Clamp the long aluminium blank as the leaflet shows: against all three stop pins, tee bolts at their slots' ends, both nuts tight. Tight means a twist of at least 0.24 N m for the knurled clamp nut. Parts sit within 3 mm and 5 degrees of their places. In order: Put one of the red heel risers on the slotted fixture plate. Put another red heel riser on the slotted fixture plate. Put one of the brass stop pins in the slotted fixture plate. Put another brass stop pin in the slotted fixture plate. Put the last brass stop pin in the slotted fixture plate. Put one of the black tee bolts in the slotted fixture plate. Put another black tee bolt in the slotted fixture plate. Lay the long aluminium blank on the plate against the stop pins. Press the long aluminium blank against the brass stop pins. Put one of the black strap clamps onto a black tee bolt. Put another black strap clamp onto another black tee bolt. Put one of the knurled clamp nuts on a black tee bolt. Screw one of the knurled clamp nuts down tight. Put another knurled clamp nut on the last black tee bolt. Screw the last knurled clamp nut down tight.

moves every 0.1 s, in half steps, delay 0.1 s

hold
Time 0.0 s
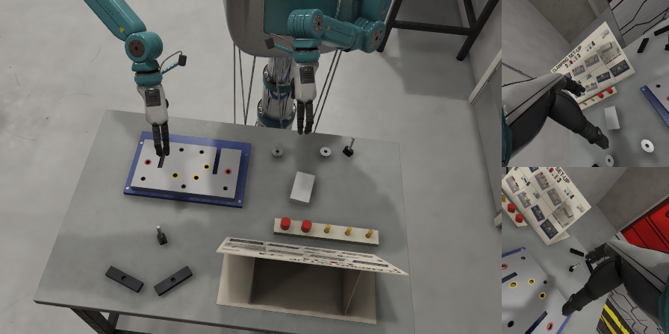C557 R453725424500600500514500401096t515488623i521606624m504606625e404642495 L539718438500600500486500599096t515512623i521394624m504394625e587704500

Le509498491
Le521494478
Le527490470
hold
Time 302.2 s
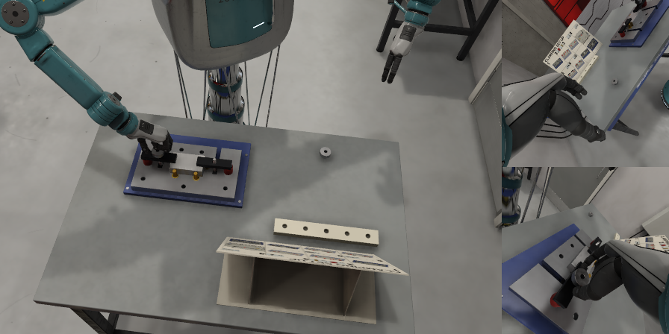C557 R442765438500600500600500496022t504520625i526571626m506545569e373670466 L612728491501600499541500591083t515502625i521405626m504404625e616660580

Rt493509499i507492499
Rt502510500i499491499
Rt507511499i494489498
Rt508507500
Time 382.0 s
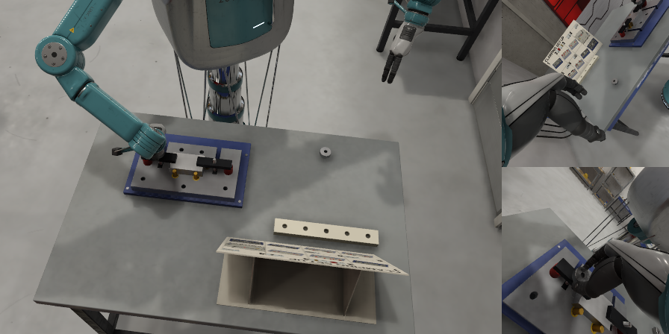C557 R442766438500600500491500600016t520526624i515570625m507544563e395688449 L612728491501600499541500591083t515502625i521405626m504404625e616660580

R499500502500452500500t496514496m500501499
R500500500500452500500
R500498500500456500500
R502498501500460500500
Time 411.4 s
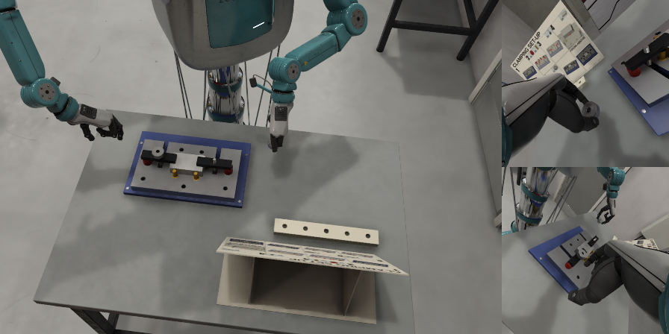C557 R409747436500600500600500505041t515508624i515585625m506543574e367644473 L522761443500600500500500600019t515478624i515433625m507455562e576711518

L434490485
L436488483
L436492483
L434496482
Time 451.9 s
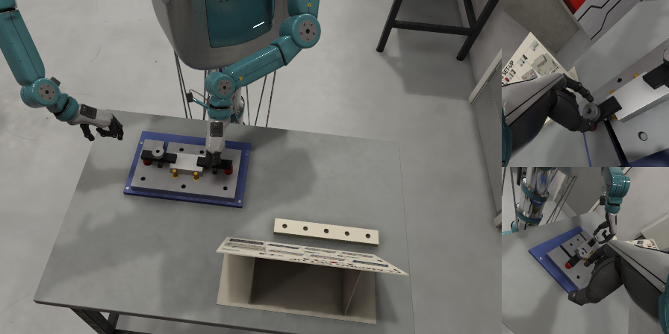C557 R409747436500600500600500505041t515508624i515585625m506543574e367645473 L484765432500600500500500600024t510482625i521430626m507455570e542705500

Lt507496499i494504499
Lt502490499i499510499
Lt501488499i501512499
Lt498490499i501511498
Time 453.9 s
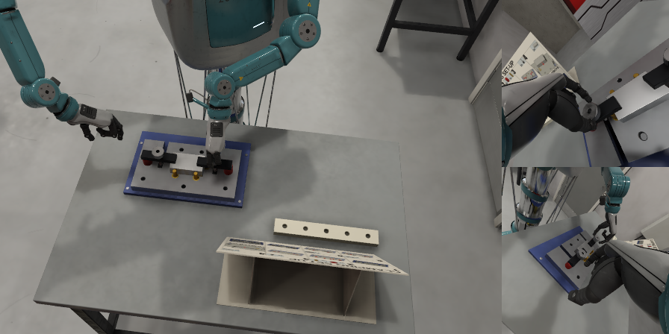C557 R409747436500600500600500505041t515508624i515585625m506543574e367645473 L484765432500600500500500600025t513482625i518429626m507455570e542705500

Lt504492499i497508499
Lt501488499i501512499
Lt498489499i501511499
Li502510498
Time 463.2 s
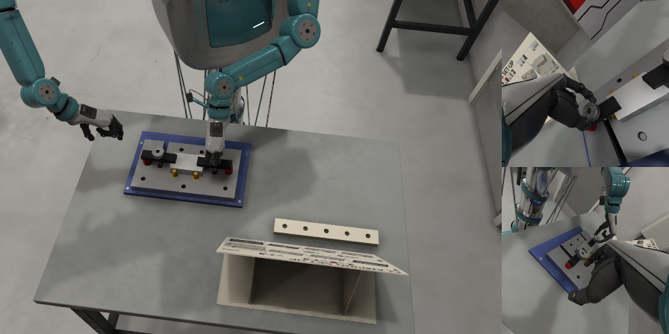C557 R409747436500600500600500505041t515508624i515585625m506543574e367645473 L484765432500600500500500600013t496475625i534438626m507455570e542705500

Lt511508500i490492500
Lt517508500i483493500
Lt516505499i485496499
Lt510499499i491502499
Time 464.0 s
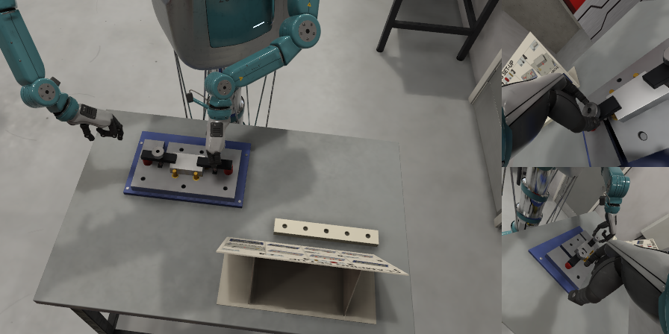C557 R409747436500600500600500505041t515508624i515585625m506543574e367645473 L484765432500600500500500600020t517479625i515433626m507456570e542705500

Lt496490498i503510497
Lt495489498i505510497
Lt494488498i506511497
Lt494487499i506512498
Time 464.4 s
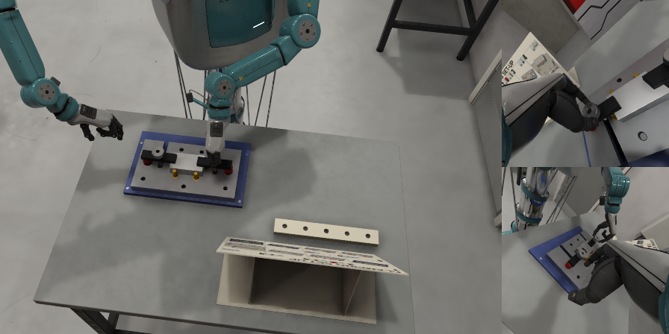C557 R409747436500600500600500505041t515508624i515585625m506543574e367645473 L484765432500600500500500600019t512479624i519434626m507455570e542705500

Lt495486499i505512498
Lt497485499i503513497
Lt499486499i501512497
Lt496497500i503502500
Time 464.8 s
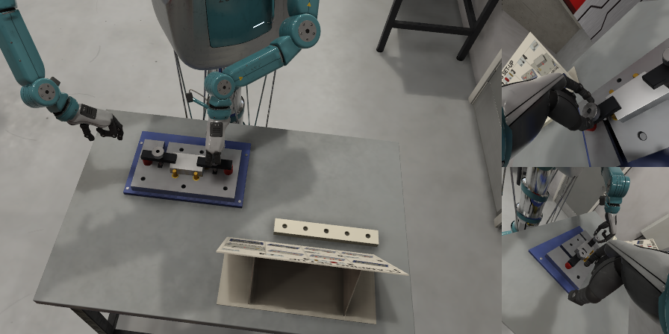C557 R409747436500600500600500505041t515508624i515585625m506543574e367645473 L483765432500600500500500600012t502474625i529439626m507455570e542705500

Lt496500500i504499500
Lt496501500i504497500
Lt500503500i501496500
Lt508507500i493493500
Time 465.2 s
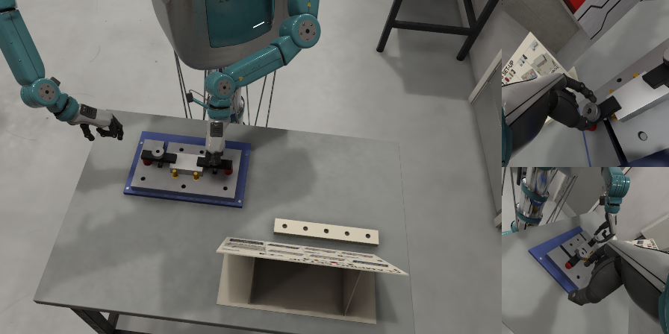C557 R409747436500600500600500505041t515508624i515585625m506543574e367645473 L484765432500600500500500600014t497475625i534437626m507455570e542705500

Lt515508500i485492500
Lt518507500i483494500
Lt512502499i488499499
Lt506495499i495506499
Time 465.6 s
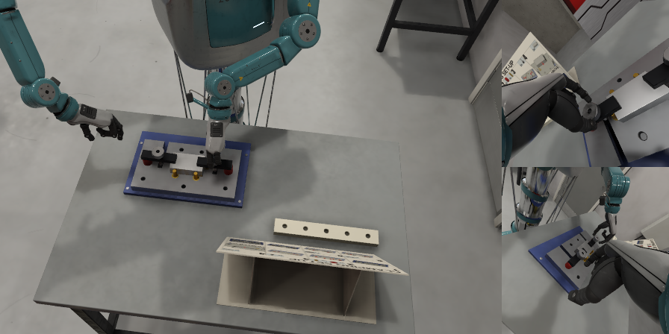C557 R409747436500600500600500505041t515508624i515585625m506543574e367645473 L484765432500600500500500600025t514483625i517429626m507455570e542705500

Lt502489499i500511499
Lt501488498i502512498
Lt498490499
Lt497490498i503510497
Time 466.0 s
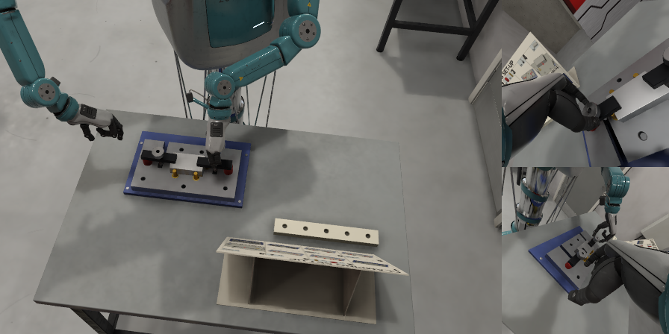C557 R409747436500600500600500505041t515508624i515585625m506543574e367645473 L484765432500600500500500600020t517479625i515433626m507456570e542705500

Lt495489498i504510497
Lt494488498i505510497
Lt494487499i506511498
Lt494486499i505512498
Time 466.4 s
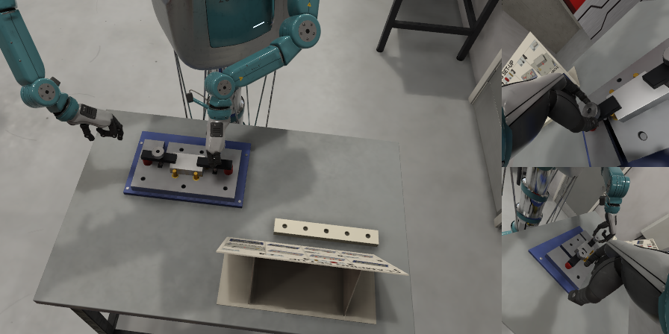C557 R409747436500600500600500505041t515508624i515585625m506543574e367645473 L484765432500600500500500600019t509479625i522435626m507455570e542706500

Lt495485499i504513498
Lt497485498i502513497
Lt500485499i500512497
Lt496498500i503501500
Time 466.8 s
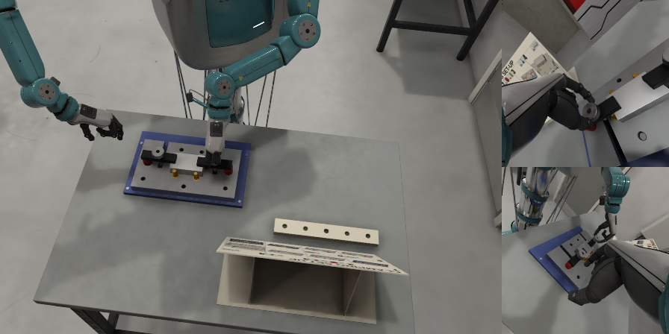C557 R409747436500600500600500505041t515508624i515585625m506543574e367645473 L483765432500600500500500600012t501474625i530439626m507455570e542705500

Lt495501500i504498500
Lt498502500i503496500
Lt504505500i496493500
Lt513508500i488492500
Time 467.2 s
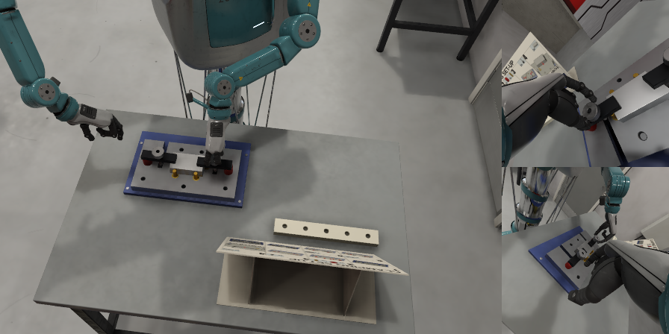C557 R409747436500600500600500505041t515508624i515585625m506543574e367645473 L484765432500600500500500600015t498476625i532436626m507455570e542705500

Lt518508500i483493500
Lt515504499i486498499
Lt508498499i493503499
Lt503491499i499509499
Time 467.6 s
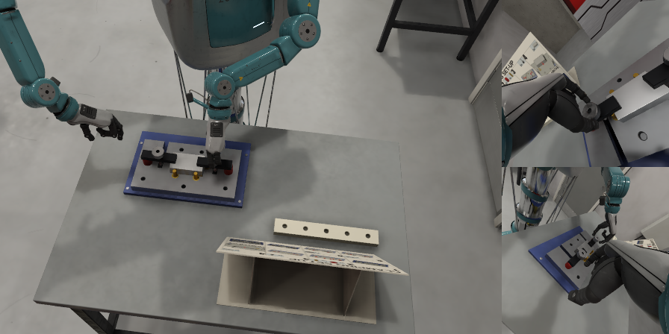C557 R409747436500600500600500505041t515508624i515585625m506543574e367645473 L484765432500600500500500600024t516482625i515430625m507456570e542705500

Lt501488499i501512499
Lt498490499
L500502500t497490498i502510498
Lt496490498i503510497
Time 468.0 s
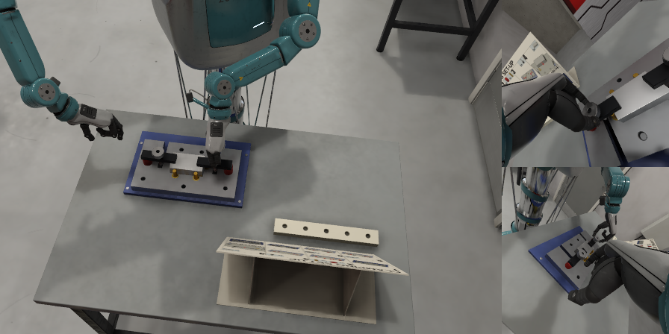C557 R409747436500600500600500505041t515508624i515585625m506543574e367645473 L484765432500600500500500600019t516479625i515434626m507456570e542705500

Lt496490498i504510497
Lt495489498i505510497
Lt495488498i505511497
Lt496487499i505511498
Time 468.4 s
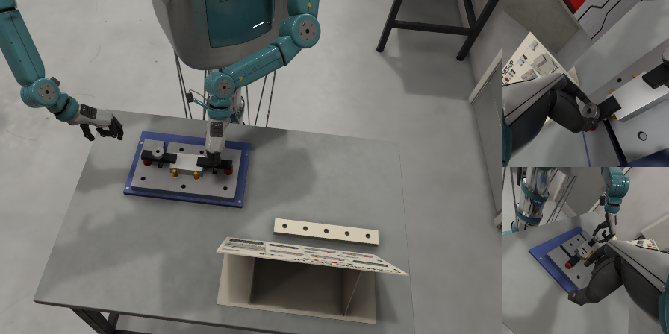C557 R409747436500600500600500505041t515508624i515585625m506543574e367645473 L484765432500600500500500600018t510479624i520435626m507455570e542706500

Lt496486499i503511498
Li502511498
Lt496498500i503501500
Lt497501500i504498500
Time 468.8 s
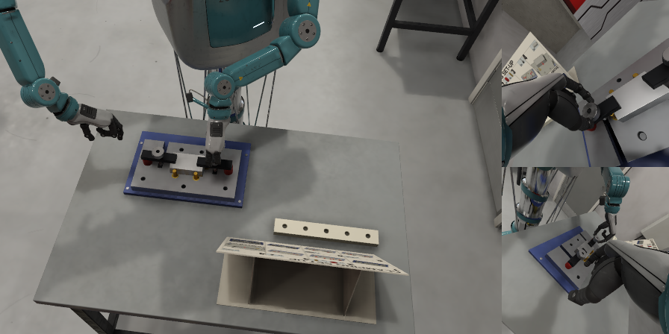C557 R409747436500600500600500505041t515508624i515585625m506543574e367645473 L483765432500600500500500600014t503476625i528438626m507455570e542706500

Lt497502500i503496500
Lt501504500i499495500
Lt508505500i492494500
Lt514505500i487495500
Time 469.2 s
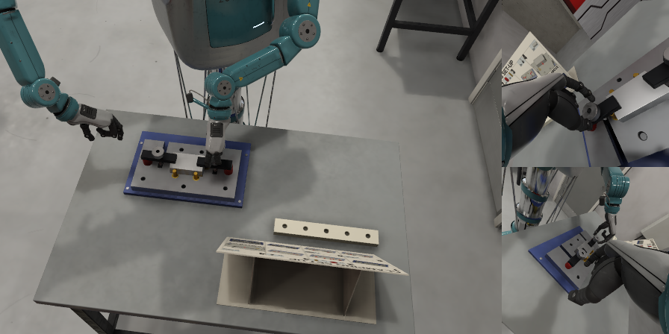C557 R409747436500600500600500505041t515508624i515585625m506543574e367645473 L484766432500600500500500600020t501479625i529433626m507455570e542706500

Lt514504500i487497500
Lt509499499i492501499
Lt504493499i497507499
Lt501489498i500512498
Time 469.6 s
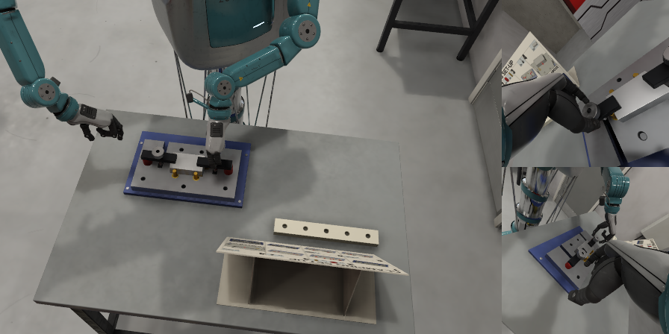C557 R409747436500600500600500505041t515508624i515585625m506543574e367645473 L484766432500600500500500600022t517481624i515432625m507456570e542706500

Lt498489498i502512498
Lt498490499
hold
Lt499490499
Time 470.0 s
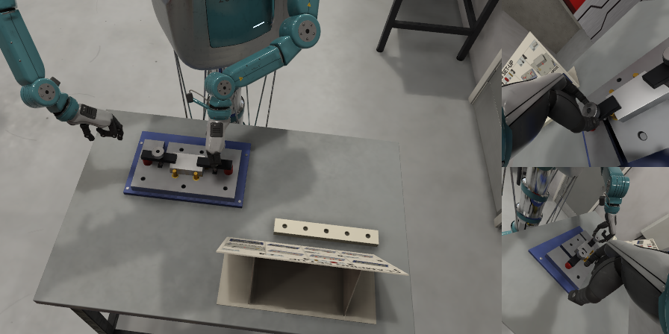C557 R409747436500600500600500505041t515508624i515585625m506543574e367645473 L484766432500600500500500600019t515479624i515434626m507456570e542706500

Lt498490499i502510498
Li503510498
Lt497490498
hold
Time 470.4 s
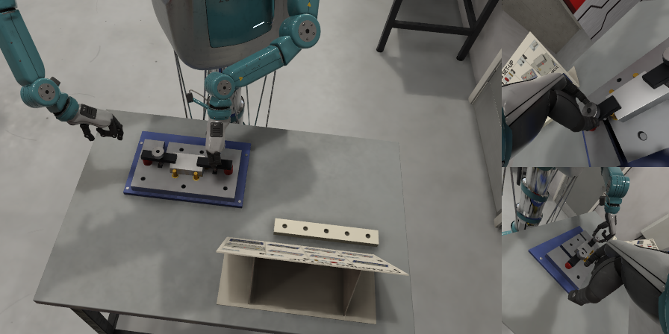C557 R409747436500600500600500505041t515508624i515585625m506543574e367645473 L484766432500600500500500600019t514479625i517434626m507455570e542706500

Lt498489498i502510497
Lt499499500i502500500
Lt498502500i501497500
Lt499504500i501495500
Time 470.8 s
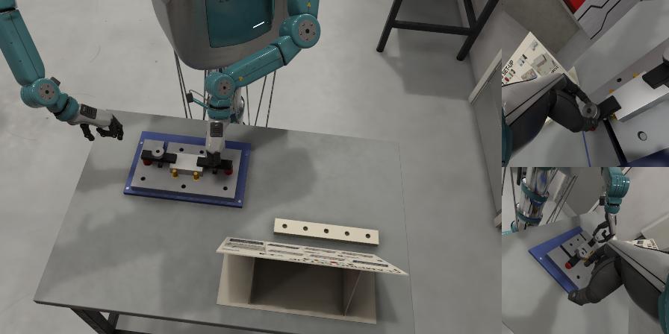C557 R409747436500600500600500505041t515508624i515585625m506543574e367645473 L484766432500600500500500600020t512480625i519433626m507455570e542706500

Li500496500
Lt502502500i498498500
Lt504501500i495499500
Lt505501500i495500500
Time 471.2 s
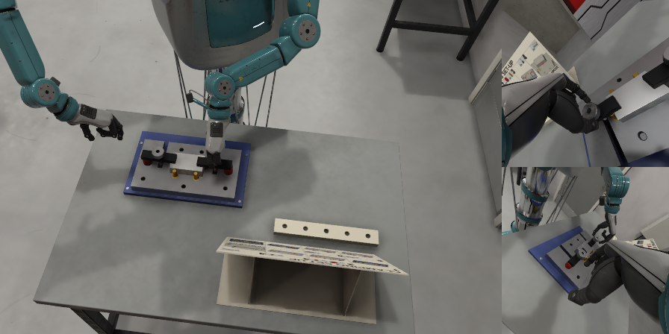C557 R409747436500600500600500505041t515508624i515585625m506543574e367645473 L484766432500600500500500600026t512483625i518429626m507455570e542706500

Lt504499500i497502500
Lt502495499i499506499
Lt501489499i501510499
Lt501487498i502512498
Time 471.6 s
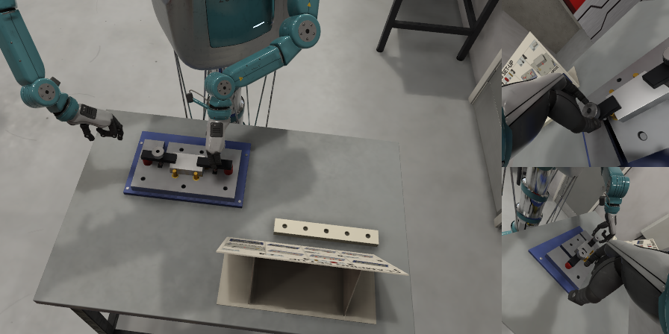C557 R409747436500600500600500505041t515508624i515585625m506543574e367645473 L484766432500600500500500600022t517481625i515432626m507456570e542706500

Lt498489499
hold
hold
Lt498490498
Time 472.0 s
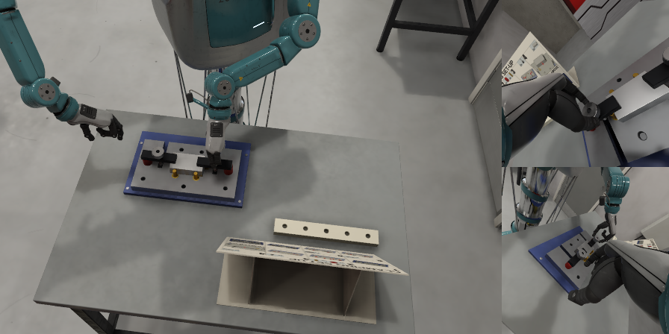C557 R409747436500600500600500505041t515508624i515585625m506543574e367645473 L484766432500600500500500600020t516479625i515433626m507456570e542706500

hold
hold
Li502510497
Lt498490498
hold
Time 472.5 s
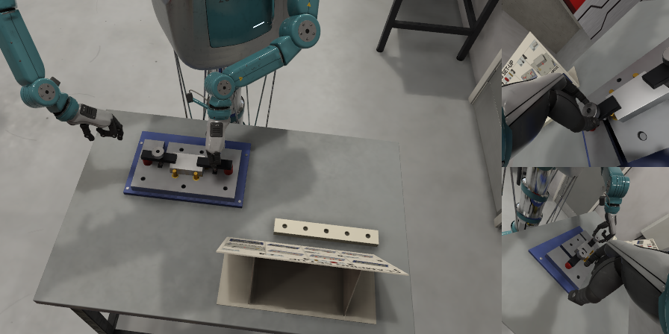C557 R409747436500600500600500505041t515508624i515585625m506543574e367645473 L484766432500600500500500600020t515480625i516434626m507455570e542706500

Lt501491498i501508498
Lt500498499i500501499
Lt500503500i500496500
Lt500504500i500496500
